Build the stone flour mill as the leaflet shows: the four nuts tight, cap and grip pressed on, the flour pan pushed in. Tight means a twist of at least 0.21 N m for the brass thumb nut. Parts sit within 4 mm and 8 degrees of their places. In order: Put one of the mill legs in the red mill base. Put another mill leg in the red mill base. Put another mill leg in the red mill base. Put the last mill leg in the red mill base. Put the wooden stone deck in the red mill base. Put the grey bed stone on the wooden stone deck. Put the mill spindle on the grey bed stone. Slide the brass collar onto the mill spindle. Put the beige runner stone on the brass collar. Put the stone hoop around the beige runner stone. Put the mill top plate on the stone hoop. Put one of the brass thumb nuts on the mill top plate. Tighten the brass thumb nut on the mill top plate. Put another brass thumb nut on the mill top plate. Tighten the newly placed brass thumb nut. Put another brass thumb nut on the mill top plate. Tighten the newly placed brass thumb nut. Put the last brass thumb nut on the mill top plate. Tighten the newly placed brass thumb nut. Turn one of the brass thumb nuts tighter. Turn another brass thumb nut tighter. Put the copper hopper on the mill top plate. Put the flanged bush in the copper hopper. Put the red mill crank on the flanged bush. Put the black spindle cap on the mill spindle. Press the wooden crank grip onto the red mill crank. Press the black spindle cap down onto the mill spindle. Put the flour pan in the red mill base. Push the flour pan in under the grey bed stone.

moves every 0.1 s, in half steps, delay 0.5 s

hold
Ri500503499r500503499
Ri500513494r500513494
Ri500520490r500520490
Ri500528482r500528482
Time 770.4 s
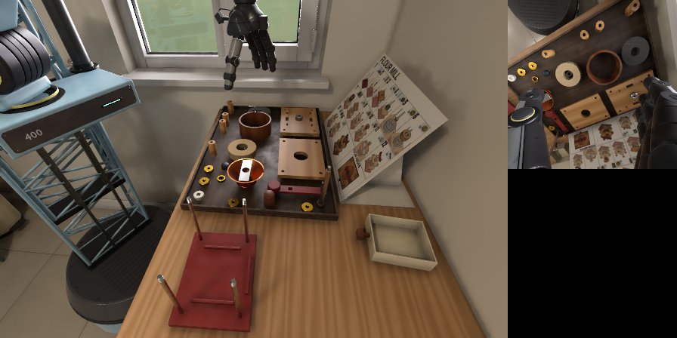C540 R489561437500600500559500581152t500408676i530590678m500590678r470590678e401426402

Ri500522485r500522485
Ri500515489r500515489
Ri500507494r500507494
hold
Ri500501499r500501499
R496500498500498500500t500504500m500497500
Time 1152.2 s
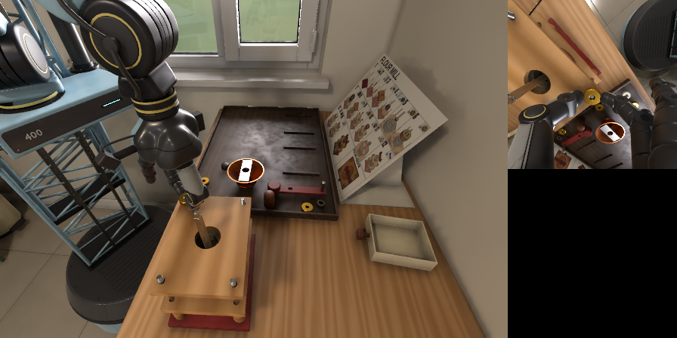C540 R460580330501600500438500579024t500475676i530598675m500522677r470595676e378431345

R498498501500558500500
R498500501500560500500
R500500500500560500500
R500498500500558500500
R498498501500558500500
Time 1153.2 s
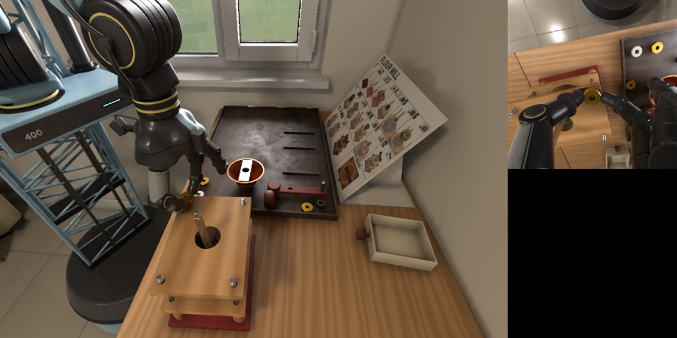C540 R460580330500600500539500592024t500475676i530596676m500522677r470594676e384428356

R500500500500524500500
hold
hold
Rt500506499i500499500m500492498
Rt500502499i500499500m500497499
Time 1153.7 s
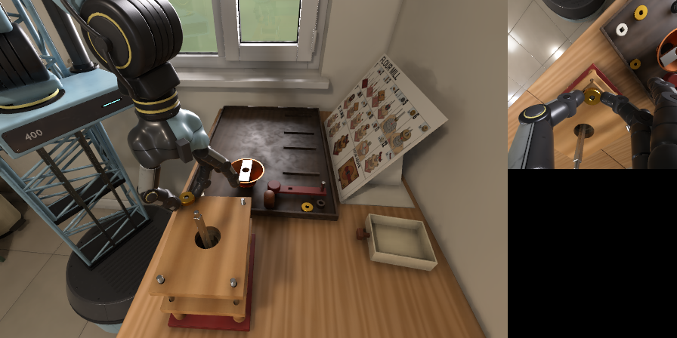C540 R460580330500600500579500561024t500475675i530596676m500522677r470594676e387427361

Rt500499500i500501500m500501500
Ri500501500
Rt500499500m500501500
Rt500499500
Rt500497500m500503500
Rt500496500
Ri500502499r500502499
Rt500498500i500515492m500502500r500515492
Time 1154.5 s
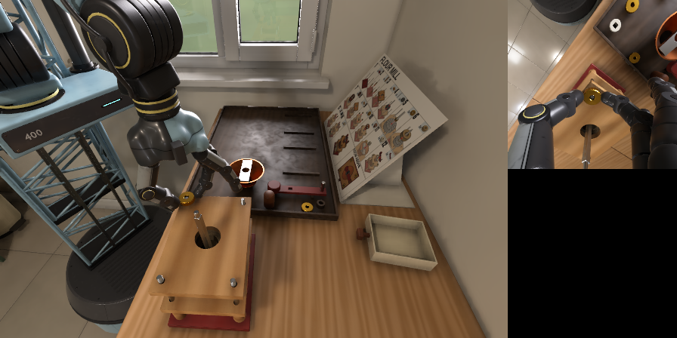C540 R460580330500600500585500553028t500473676i530596676m500524678r470594676e388427362

R498498501500498500500i500517490m500502500r500520489
R500498500500480500500i500515491r500520488
R500500500500458500500i500507495r500516489
R502502499500432500500i500514489r500511492
R500500500500412500500i500511491r500507494
R500500500500400500500i500509493r500504497
R500500500500398500500i500505496r500502498
R500500500501398502500
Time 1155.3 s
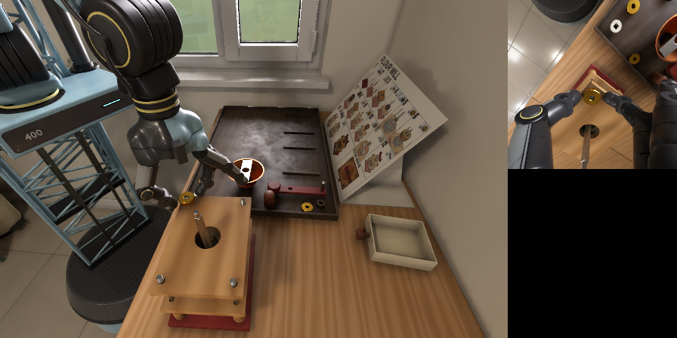C540 R460580330500600500582500557036t500469676i530610669m500528678r470612667e387427362

R498500501501398502500
R500500500500398500500
R500500500502398499500
R500500500502398499500i500502498
R500502500500400500500
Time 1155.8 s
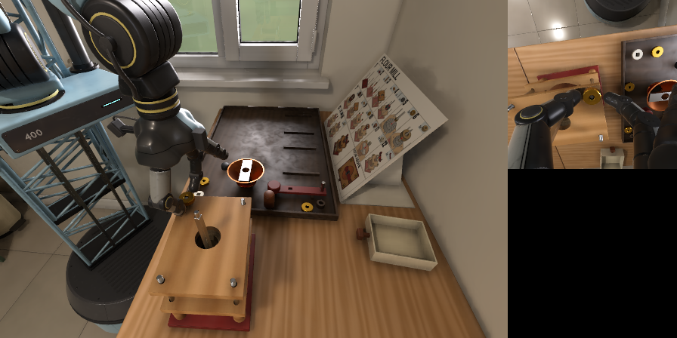C540 R460580330500600499520501598036t500469676i530623658m500529678r470623659e383428355

R500500500500416500500
R498500501500436500500
R500500500500464500500i500503497
R500500500
hold
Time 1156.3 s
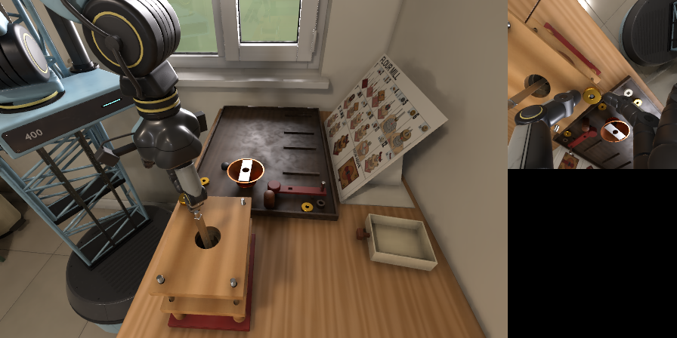C540 R460580330500600500434500575036t500469676i530623659m500529678r470625657e378431345

hold
Rt500501500i500502498m500499500
Rt500505500m500496500
hold
Rt500505500m500496500
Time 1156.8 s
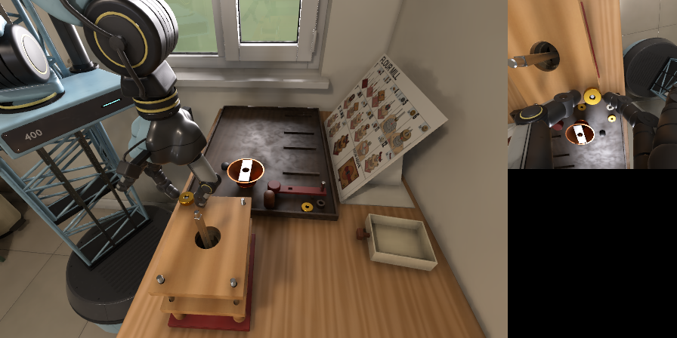C540 R460580330500600500406500535036t500469676i530623659m500529678r470625657e375434339

Rt500505500m500496500
Rt500501500m500496500
Rt500501499m500498499
Rt500504498i500501499m500494498r500497503
Rt500508498i500497502m500490497r500493506
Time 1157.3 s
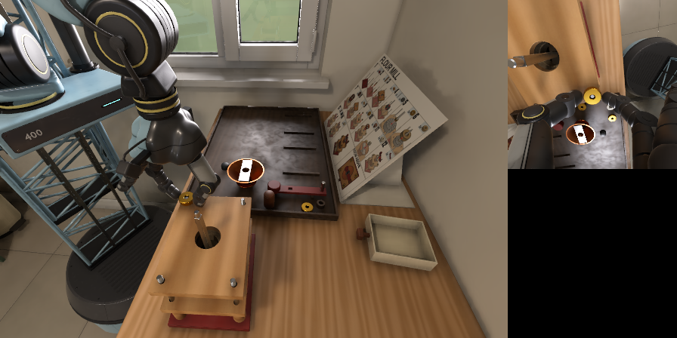C540 R460580330500600500407500536029t500473676i530622660m500525678r470625657e375434339

Rt500508498i500493505m500489497r500493506
Rt500508498i500492506r500492506
Ri500495504r500492506
Ri500498501r500492506
Rr500492505
Rr500492505
Ri500502498r500492505
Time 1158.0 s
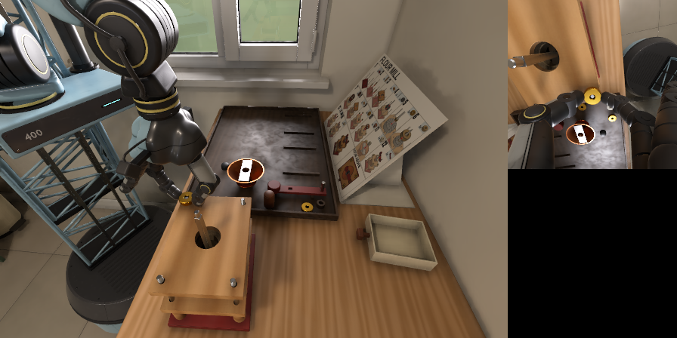C540 R460580330500600500407500536025t500475676i530615665m500523678r470620661e375434339

Rr500492505
Rr500492504
hold
R500500500500502500500
R500500500500514500500r500496501
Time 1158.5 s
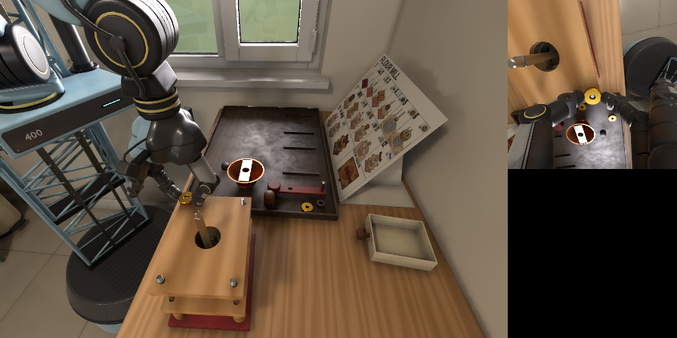C540 R460580330500600500407500536025t500475676i530604673m500523678r470608670e375434339

R500500500500530500500
R500500500500544500500
R500500500500554500500
R498500501500558500500
R498500501500560500500
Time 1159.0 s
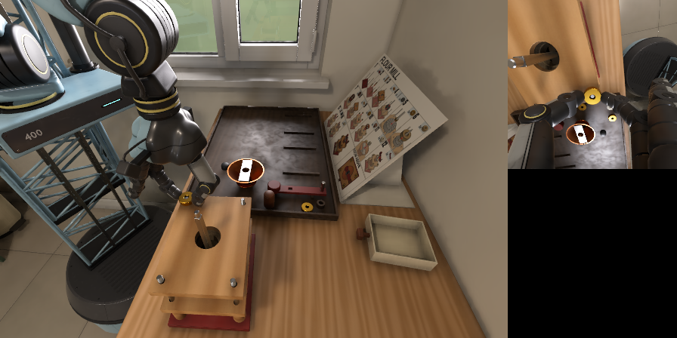C540 R460580330500600500407500536025t500475676i530602674m500523678r470598675e375434339

R497500500500560500500
R498500501500560500500
R498500501500558500500
R498500501500558500500
R498500501500560500500
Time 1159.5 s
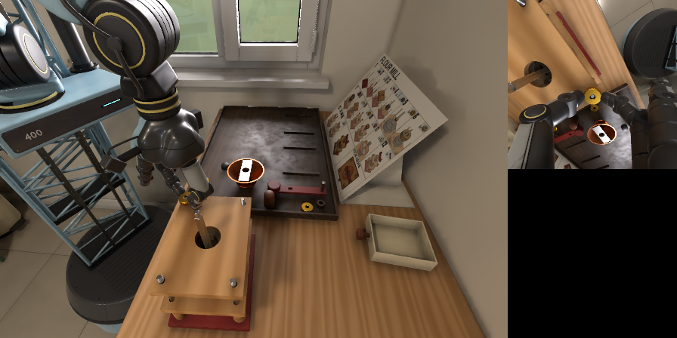C540 R460580330500600500428500569025t500475676i530602674m500523678r470594676e377432344

R500500500500560500500
R500500500500560500500
R498500501500558500500
R498498501500558500500
R498498501500560500500
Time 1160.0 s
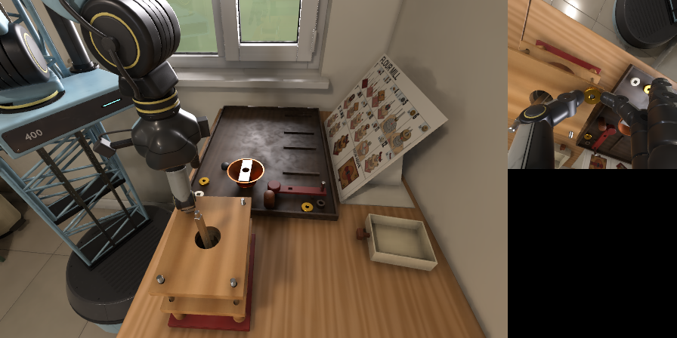C540 R460580330501600500473500596025t500475676i530602674m500523678r470594676e380430350

R498500501500560500500
R500500500500558500500
R500498500500558500500
R501498502500558500500
R500500503500554500500
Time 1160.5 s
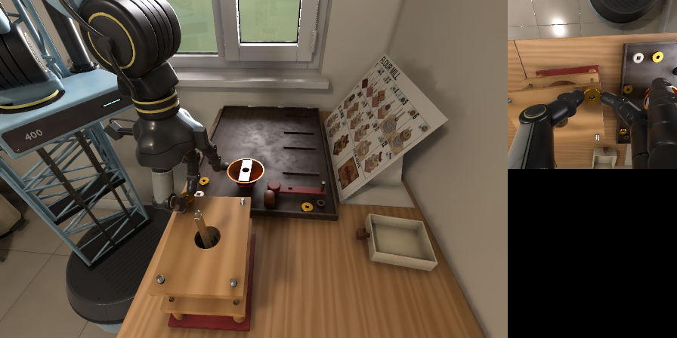C540 R460580330501600500526500597025t500475676i530602674m500523678r470594676e383428355

R501500502500544500500
R501498502500528500500
R500498500500512500500
hold
hold
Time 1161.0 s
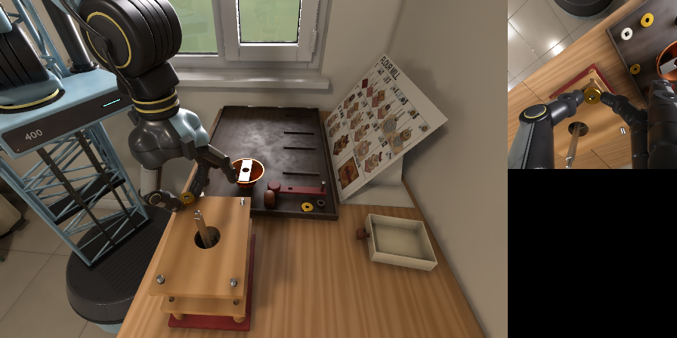C540 R460580330500600499571500570025t500475676i530602674m500523678r470594676e386427360

Rt500505499i500504498m500493498
R501500502t500501500i500501499m500498500
Rt500499500i500501500m500501500
Ri500499501
Rt500499500i500496503m500501500
Ri500497502m500501500
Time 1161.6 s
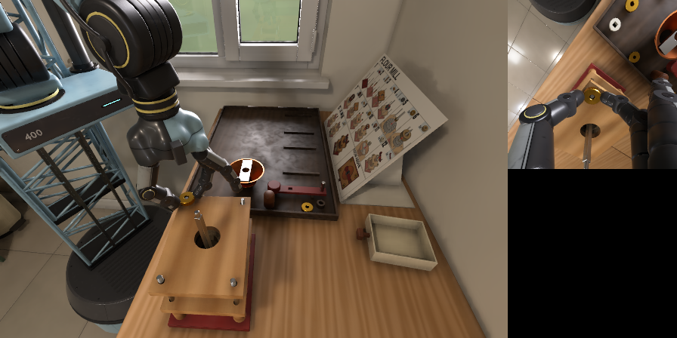C540 R460580330500600499585500552024t500475676i530602674m500523678r470594676e387427362

Rt500497500i500504498m500504500r500506498
Rt500496499m500505500
Rt500496499m500504500
Rt500498500i500509494r500509495
R500500500500494500500i500507495r500515490
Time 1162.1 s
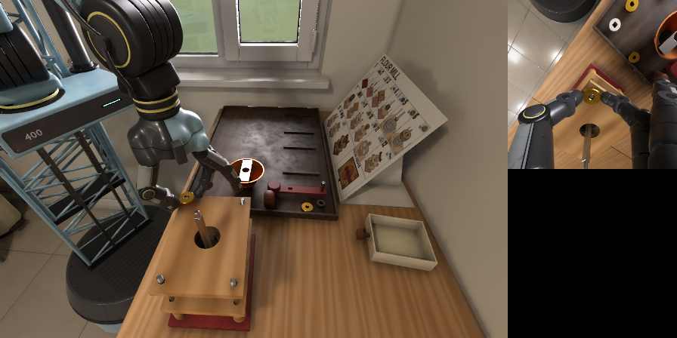C540 R460580330500600499585500552028t500472676i530603674m500524678r470594676e387427362

R498500501500476500500i500513490r500516490
R497500500500452500500i500509493r500515489
R499500498500428500500i500517487r500511492
R500500500500410500500r500507494
R500500500500402500500r500504496
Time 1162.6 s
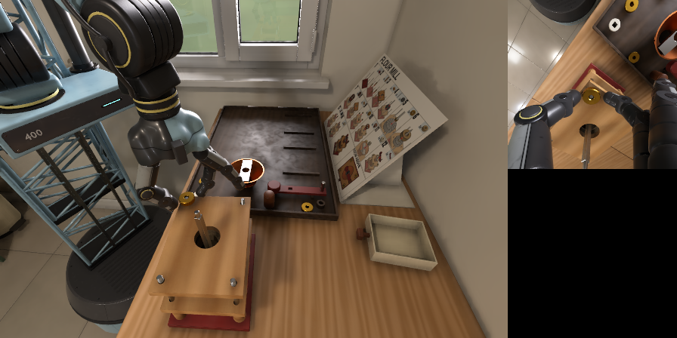C540 R460580330500600499585500552036t500469676i530605672m500528678r470601673e387427362

R500500500500402500500i500505496r500501499
R500500500500400500500i500503497r500504496
R500500500500398500500r500505496
R500500500500398500500i500501499r500505496
R500500500500398500500
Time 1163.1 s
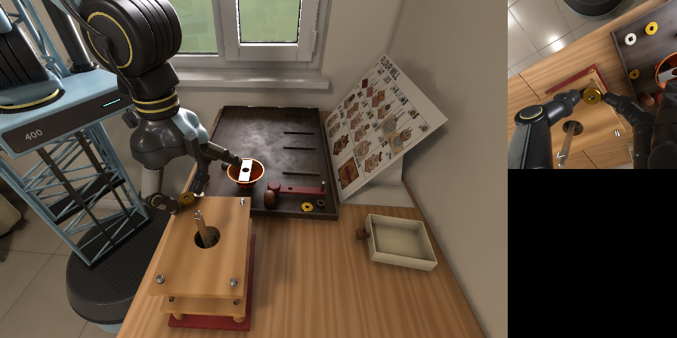C540 R460580330500600499551500586037t500468676i530619662m500528678r470623658e385428358

R500500500500398500500r500501499
R500500500500400500500
R500500497500418500500
R500500497500440500500
R500500500500468500500
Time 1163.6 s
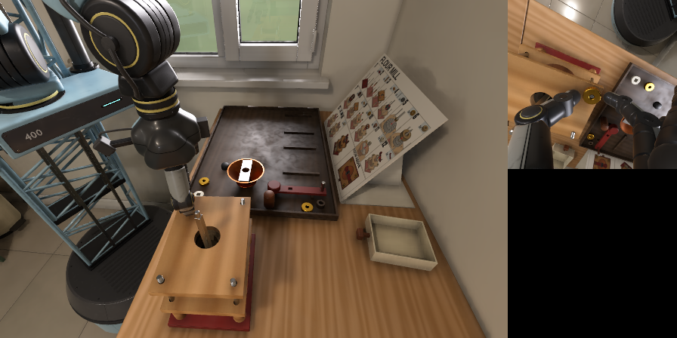C540 R460580330501600500463500593037t500468676i530625657m500529678r470624658e380430349

hold
hold
hold
hold
R500500500500504500500
